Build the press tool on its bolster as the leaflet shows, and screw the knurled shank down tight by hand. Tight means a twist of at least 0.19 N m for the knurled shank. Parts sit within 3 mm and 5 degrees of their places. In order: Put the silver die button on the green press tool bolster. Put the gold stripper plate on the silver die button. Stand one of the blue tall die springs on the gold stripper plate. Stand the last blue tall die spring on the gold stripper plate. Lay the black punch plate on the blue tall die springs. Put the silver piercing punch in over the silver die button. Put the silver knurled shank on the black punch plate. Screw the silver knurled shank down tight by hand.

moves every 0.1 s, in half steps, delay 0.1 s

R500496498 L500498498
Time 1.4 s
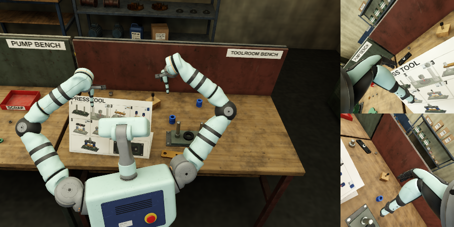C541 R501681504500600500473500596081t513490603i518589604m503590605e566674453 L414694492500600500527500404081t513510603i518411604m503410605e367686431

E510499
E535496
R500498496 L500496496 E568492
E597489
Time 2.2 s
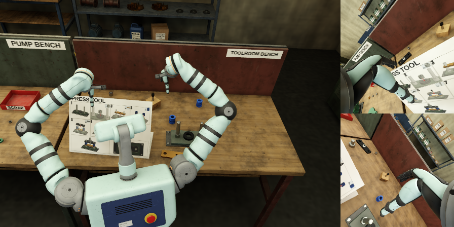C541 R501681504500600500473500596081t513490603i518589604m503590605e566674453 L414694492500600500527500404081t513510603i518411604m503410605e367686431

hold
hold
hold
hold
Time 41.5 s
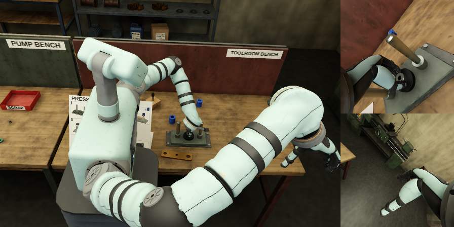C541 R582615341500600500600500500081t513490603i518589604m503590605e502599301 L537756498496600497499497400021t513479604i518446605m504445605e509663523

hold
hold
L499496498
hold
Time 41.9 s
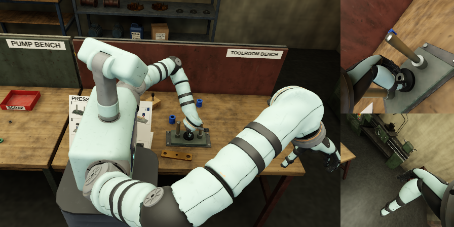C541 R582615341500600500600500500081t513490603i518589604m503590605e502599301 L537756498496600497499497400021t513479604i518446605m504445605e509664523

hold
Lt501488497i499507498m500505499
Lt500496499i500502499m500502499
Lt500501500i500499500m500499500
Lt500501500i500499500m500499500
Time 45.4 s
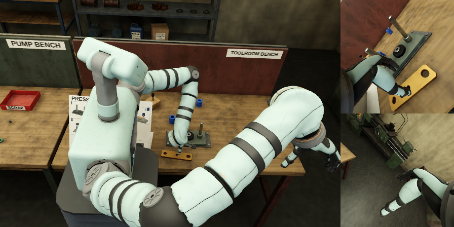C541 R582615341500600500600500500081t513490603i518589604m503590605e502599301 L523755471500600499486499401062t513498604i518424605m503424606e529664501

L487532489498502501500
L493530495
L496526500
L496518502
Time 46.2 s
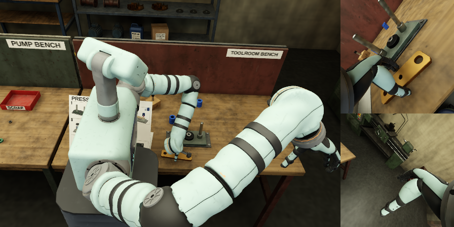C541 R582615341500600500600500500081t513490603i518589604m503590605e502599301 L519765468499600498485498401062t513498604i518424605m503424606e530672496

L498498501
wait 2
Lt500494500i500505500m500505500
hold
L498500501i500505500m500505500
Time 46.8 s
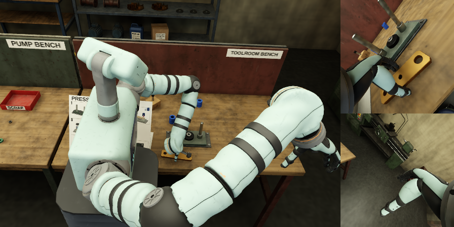C541 R582615341500600500600500500081t513490603i518589604m503590605e502599301 L519765468499600498485498401060t513497604i518425605m503425606e530672496

Lt500495500i500505500m500505500
Lt500495500i500505500m500505500
Li500505500m500505500
Lt500496500i500505500m500505500
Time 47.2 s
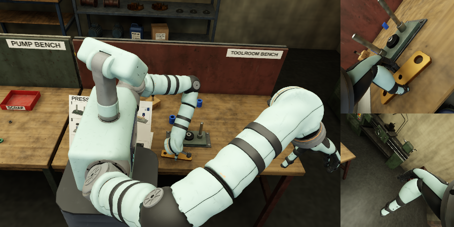C541 R582615341500600500600500500081t513490603i518589604m503590605e502599301 L519766468499600498485498401046t513490604i518432605m503431605e530672496

Lt500501500i500505500m500505500
Li499500500m500505500
Lt500499500i500501500m500501500
Lt501486499i500509499m500504499
Lt502473494i500517496m500508497
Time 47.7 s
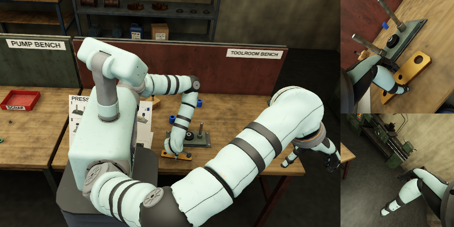C541 R582615341500600500600500500081t513490603i518589604m503590605e502599301 L520766468499600498485498401042t513490605i518435605m503435605e530672496

Lt503466490i499522494m500512497
hold
Lt503466489i499523493m501513496
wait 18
L500496500
L500494500
L500490500
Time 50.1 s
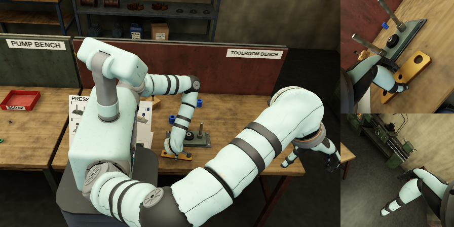C541 R582615341500600500600500500081t513490603i518589604m503590605e502599301 L520766468499600498485498401038t513487605i518437605m504436605e530672496

L498486501500498500500
L497480499
L497478499
L500476500
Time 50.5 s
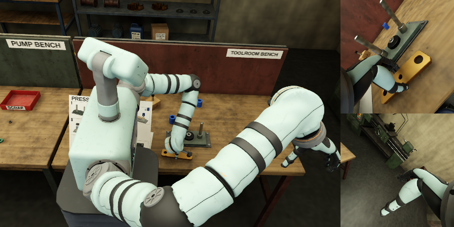C541 R582615341500600500600500500081t513490603i518589604m503590605e502599301 L520763468499600498486498401038t513487605i518437605m504436605e530671496

L500474500
L497476499500498500500
L497482499
L500486500
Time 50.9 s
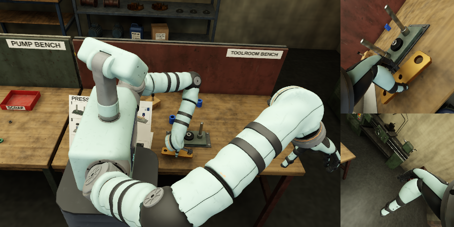C541 R582615341500600500600500500081t513490603i518589604m503590605e502599301 L520759468499600498487498401038t513487605i518437605m504436605e531668497

L500486500
hold
hold
hold
L499486498502496499500
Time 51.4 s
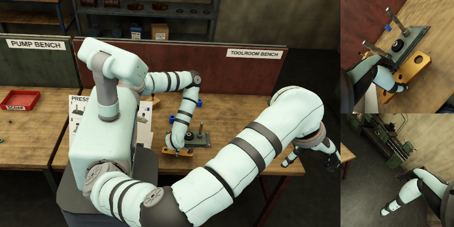C541 R582615341500600500600500500081t513490603i518589604m503590605e502599301 L520758468499600498487498401038t513487605i518437605m504436605e531667497

L502476499502492499500
L504466500500490500500
L508458498500486500500
L508450498500480500500
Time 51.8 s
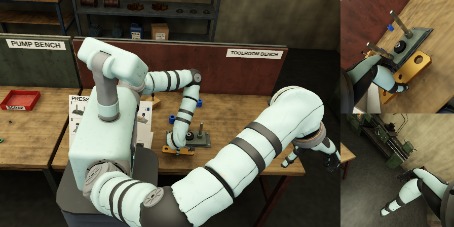C541 R582615341500600500600500500081t513490603i518589604m503590605e502599301 L521755468500600499492499400038t513487605i518437605m504436605e531664498

L511444499500476500500
L512442501500472500500
L513442500500470500500
L512450501500468500500
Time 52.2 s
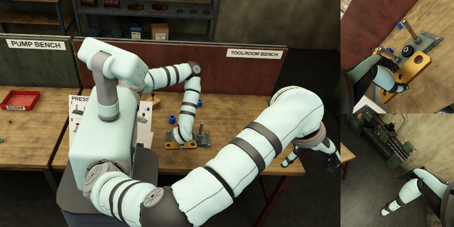C541 R582615341500600500600500500081t513490603i518589604m503590605e502599301 L524744468500600498510498401038t513487605i518437605m504436605e530656502

L512460501500468500500
L510466501500468500500
L510468501500468500500
L508470502500466500500
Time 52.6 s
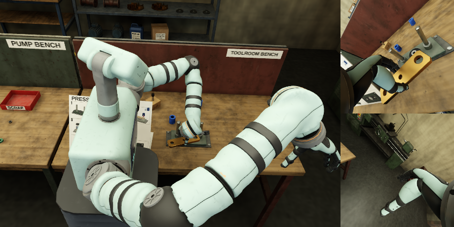C541 R582615341500600500600500500081t513490603i518589604m503590605e502599301 L527735468500600498535498406038t513487605i518437605m504436605e527652505

L507474505500466500500
L506476506502468499500e487504514
L505478504502468499500
L506480506500468500500
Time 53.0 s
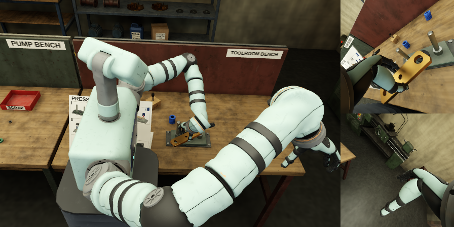C541 R582615341500600500600500500081t513490603i518589604m503590605e502599301 L529730469501600499558499418038t513487605i518437605m504436605e524651509

L506480508500468500500
L506480506499468498500
L506482506499468498500m500512497
L506486508500468500500
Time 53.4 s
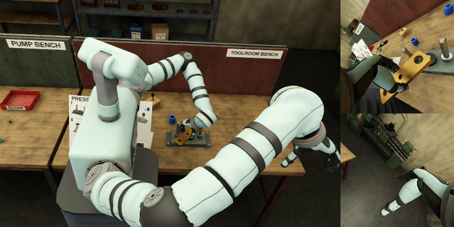C541 R582615341500600500600500500081t513490603i518589604m503590605e502599301 L531727471501600499576498435038t513487605i518437605m504436605e521651513

L504488507500468500500
L504488507500466500500
L503490505500466500500
L504492507500468500500
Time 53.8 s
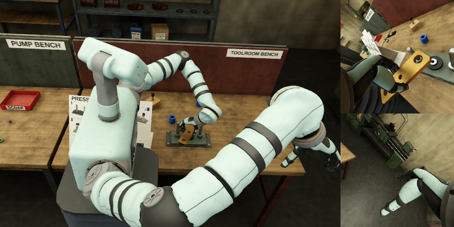C541 R582615341500600500600500500081t513490603i518589604m503590605e502599301 L532726472501600499590499457038t513487605i518437605m504436605e518652516

L503492510500468500500
L501492511502468499500
L501492511502468499500
L501492511500468500500
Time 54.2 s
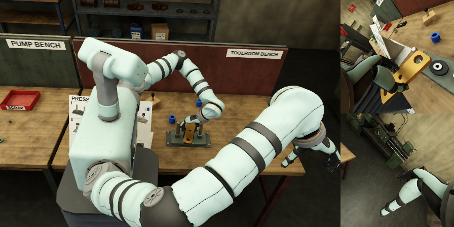C541 R582615341500600500600500500081t513490603i518589604m503590605e502599301 L534726475501600500598499481038t513487605i518437605m504436605e514654519

L500490513500468500500
L500490513499468498500
L500492513499466498500
L499492514500466500500
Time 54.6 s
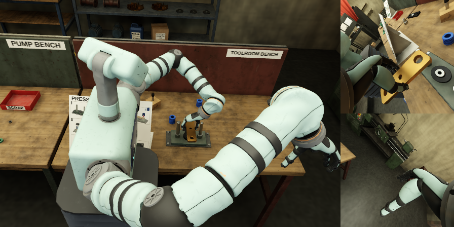C541 R582615341500600500600500500081t513490603i518589604m503590605e502599301 L535725478502600500600498506038t513487605i518437605m504436605e510654523

L500492516500468500500
L501492515500468500500
L501492515500468500500
L500492513500468500500
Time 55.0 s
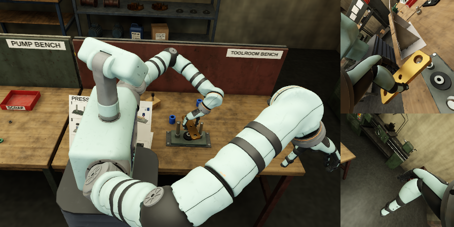C541 R582615341500600500600500500081t513490603i518589604m503590605e502599301 L535725481501600500595499532038t513487605i518437605m504436605e504654526

L499492514502468499500
L499492514502468499500
L499492512500468500500
L499492512500466500500
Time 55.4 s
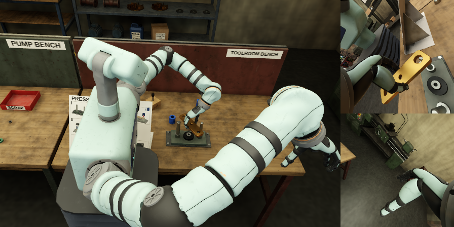C541 R582615341500600500600500500081t513490603i518589604m503590605e502599301 L536725485501600501584498555038t513487605i518437605m504436605e499654529

L498494513500466500500
L498494513499468498500
L498496513499468498500
L498496513500468500500
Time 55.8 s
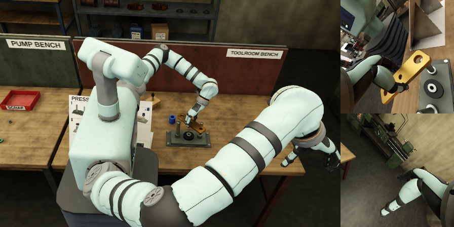C541 R582615341500600500600500500081t513490603i518589604m503590605e502599301 L536725488501600501567499574038t513487605i518436605m504436605e493653532

L498498513500468500500
L498498513502468499500
L498498513502468499500
L498498513500466500500
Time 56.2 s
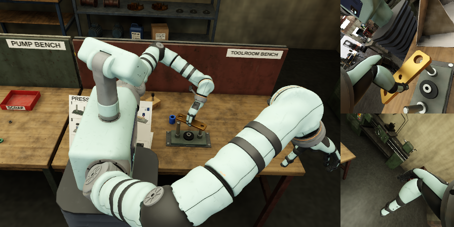C541 R582615341500600500600500500081t513490603i518589604m503590605e502599301 L537726492501600502546498589038t513487605i518436605m504436605e488652533

L498498513500468500500
L498500513500468500500
L496502514500468500500
L497500511502472499500
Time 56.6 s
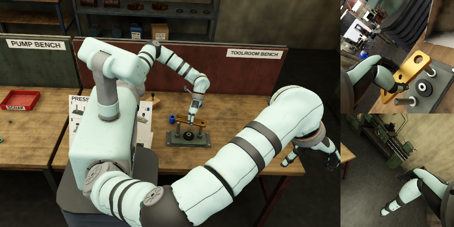C541 R582615341500600500600500500081t513490603i518589604m503590605e502599301 L537728495500600502522499598038t513487605i518437605m504436605e483650535

L498498508501478497500
L498496505499482498500
L497496504500488500500
hold
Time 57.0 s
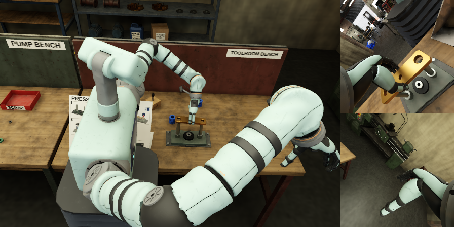C541 R582615341500600500600500500081t513490603i518589604m503590605e502599301 L537729498500600501503499600038t513487605i518437605m504436605e480648535

hold
hold
hold
hold
L497490495
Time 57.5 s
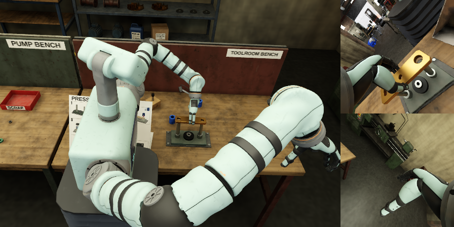C541 R582615341500600500600500500081t513490603i518589604m503590605e502599301 L537729498500600502502498600038t513487605i518437605m504436605e479648535

L497490495500498500500
hold
hold
L498494496501500497500
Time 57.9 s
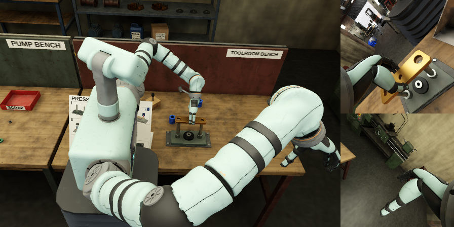C541 R582615341500600500600500500081t513490603i518589604m503590605e502599301 L537729498500600501501499600038t513487605i518437605m504436605e479648535

L497494495
L497496495501500497500
L497498495501500497500
L498500496501500497500t504466488
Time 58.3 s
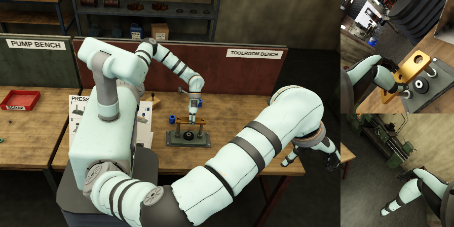C541 R582615341500600500600500500081t513490603i518589604m503590605e502599301 L537730497501600502501498600038t513487605i518437605m504436605e479647536

L497502499
L497502499
L498502496
L498502496
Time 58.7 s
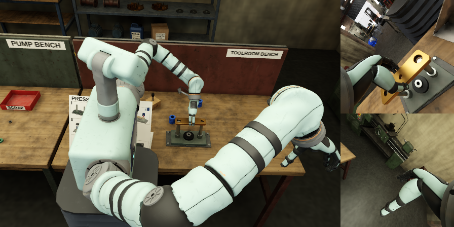C541 R582615341500600500600500500081t513490603i518589604m503590605e502599301 L537731498502600502501498600038t514487605i518436605m504436605e479648536

L496502497
L496502497
L496502497
L496500497
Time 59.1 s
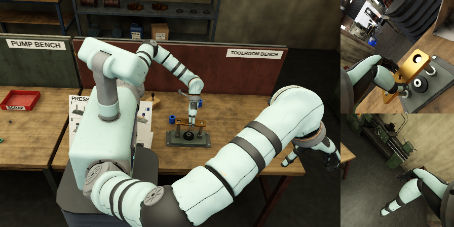C541 R582615341500600500600500500081t513490603i518589604m503590605e502599301 L537733498502600502501498600038t513487604i518437605m504436606e480650536

L498498496
L498496496
L496496497
hold
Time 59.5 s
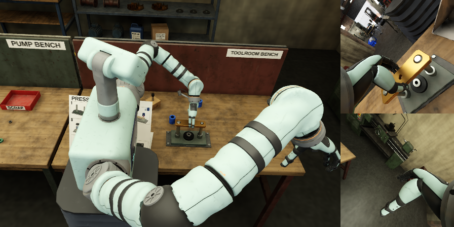C541 R582615341500600500600500500081t513490603i518589604m503590605e502599301 L537735498502600502501498600038t513487604i518437605m504436606e480651536

hold
hold
L498494496
L498496496501500497500
L495498496500500496500
